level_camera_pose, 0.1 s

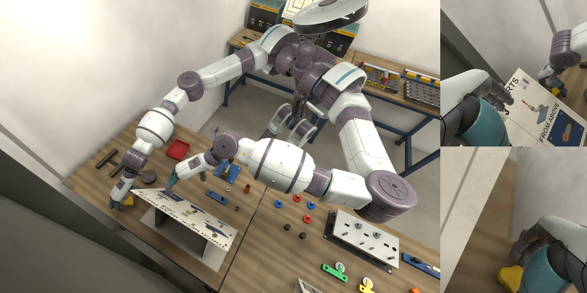R -377 970 372, 0 100 0, -69 0 -72, 62, tips 21 17 153, 33 99 155, 9 99 155. L -81 714 352, -12 99 -5, 91 13 39, 111, tips 21 8 153, 30 -124 155, 5 -124 155. Base. Camera 1000, 5 80 59, 100 -6 0
R406742343500600500431500428062t500500500i500500500m500500500 L480679338488599495591513539111t500500500i500500500m500500500 B500500500

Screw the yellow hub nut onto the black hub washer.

R406742343500600500431500428058t500503500i500496500m500496500 Lt499500500i500499500
